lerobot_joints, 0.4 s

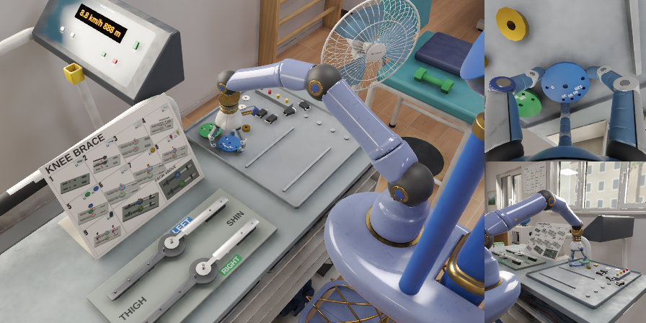R joints 5 56 13 64 -12 61 -112, 657 20 21, 0 0 -100, -50 87 0, 73, tips 0 -44 147, 40 22 146, -38 22 146. Torso joints 538. Base. Camera -123 888 1138, 44 -53 -72, -76 -65 1
{"j1.pos": 4.9, "j2.pos": 56.1, "j3.pos": 13.0, "j4.pos": 63.9, "j5.pos": -12.0, "j6.pos": 61.3, "j7.pos": -111.6, "grip.pos": 51, "thumb_x.pos": 0.0, "thumb_y.pos": -44.5, "thumb_z.pos": 146.5, "index_x.pos": 39.5, "index_y.pos": 22.2, "index_z.pos": 146.3, "middle_x.pos": -37.7, "middle_y.pos": 21.7, "middle_z.pos": 145.9, "t1.pos": 538.2, "forward.pos": 0.0, "left.pos": 0.0, "turn_left.pos": 0.0}

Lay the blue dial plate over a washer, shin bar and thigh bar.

{"j1.pos": 4.9, "j2.pos": 55.8, "j3.pos": 13.0, "j4.pos": 63.8, "j5.pos": -12.0, "j6.pos": 61.7, "j7.pos": -111.7, "grip.pos": 40, "thumb_x.pos": 0.0, "thumb_y.pos": -33.5, "thumb_z.pos": 144.5, "index_x.pos": 25.0, "index_y.pos": 14.1, "index_z.pos": 144.1, "middle_x.pos": -22.1, "middle_y.pos": 12.5, "middle_z.pos": 142.8, "t1.pos": 538.2, "forward.pos": 0.0, "left.pos": -0.1, "turn_left.pos": 0.0}
